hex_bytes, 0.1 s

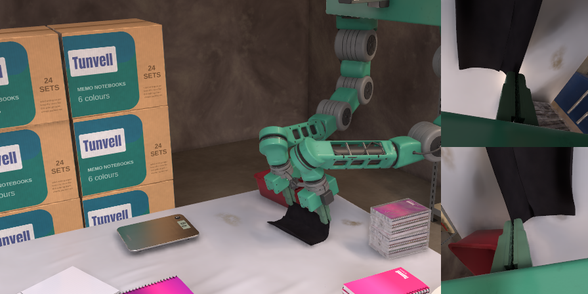R 198 739 1617, 26 94 21, -79 33 -52, 2. L 285 742 1486, 27 95 18, 80 -32 51, 3. Base. Camera 790, -1 32 95, 100 4 0

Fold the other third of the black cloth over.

7FD87880E800800800FFF80678E803800800800F34800800800
